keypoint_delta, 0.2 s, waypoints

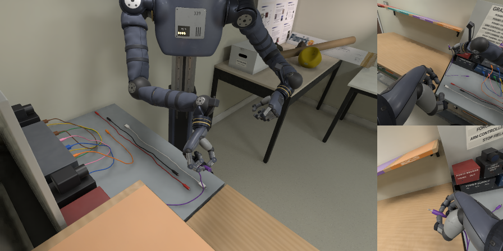R 87 514 474, 49 58 -65, -85 14 -52, 1, tips 18 35 107, 18 57 108, 7 44 67, -10 42 60, -21 40 54. L 291 492 773, -76 65 5, 8 1 100, 13, tips 17 -27 107, 17 -67 108, 6 -44 74, -10 -40 66, -21 -39 60. Base. Camera 786, 4 59 81, 100 -6 0

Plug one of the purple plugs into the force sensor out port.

R491512501482508493488508501t500502499i501497498m500500500r500500500l500501499 L500500500500500505500500496t500500500i500500500m500500500r500500500l500500500 B500500500
